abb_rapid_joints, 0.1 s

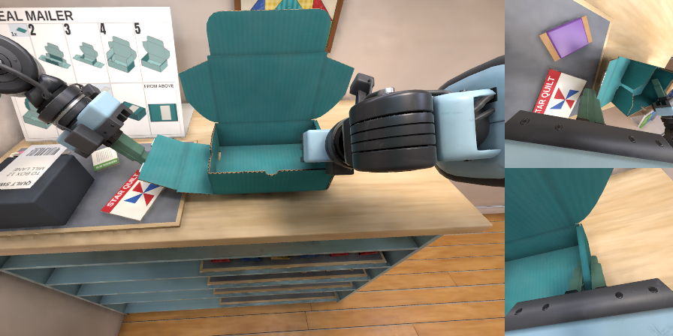R joints 144 42 -101 130 57 -83 93, 535 -154 914, 70 -2 -71, -1 -100 1, 9. L joints 132 56 -87 103 -60 72 -135, 521 186 918, 0 -57 -82, 0 -82 57, 0. Torso joints 281. Base. Head -3 46. Camera 232 -4 1183, 70 -4 -72, -5 -100 0
T_ROB_R: MoveAbsJ [144.0,42.1,-101.4,130.4,56.7,-82.6,92.9], vmax, fine, tool0;
T_ROB_R: g_MoveTo 9.0;
T_ROB_L: MoveAbsJ [131.8,55.6,-86.7,102.8,-60.2,72.4,-134.7], vmax, fine, tool0;
T_ROB_L: g_MoveTo 0.0;
Set_torso [281.1];
Set_base [0.0,0.0,0.0];
Set_head [-2.9,45.8];

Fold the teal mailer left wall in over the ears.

T_ROB_R: MoveAbsJ [142.5,42.1,-102.1,130.7,54.9,-82.1,93.4], vmax, fine, tool0;
T_ROB_R: g_MoveTo 0.0;
T_ROB_L: MoveAbsJ [132.0,55.0,-86.5,102.9,-60.1,72.2,-133.9], vmax, fine, tool0;
Set_base [0.0,-0.1,0.0];
